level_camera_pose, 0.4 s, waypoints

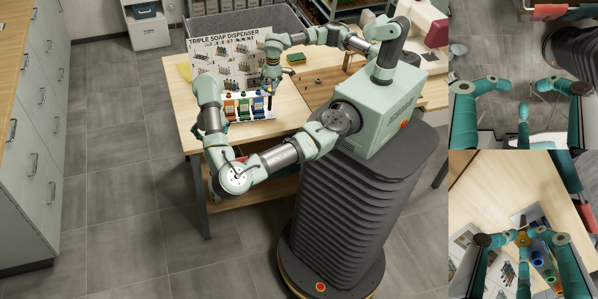R 165 1100 1362, 0 100 0, -81 0 -58, 20, tips 0 -18 145, 17 6 145, -15 11 145. L -76 916 867, 0 100 0, 73 0 68, 44, tips 0 30 132, 26 -15 133, -26 -15 133. Base. Camera 1231, -3 74 67, 100 4 0
R541775590500600500419500442020t500500500i500500500m500500500 L481729467500600500573500568044t500500500i500500500m500500500 B500500500

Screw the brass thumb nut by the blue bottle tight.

R541774590500600499408500462001t501515492i479502491m513476487
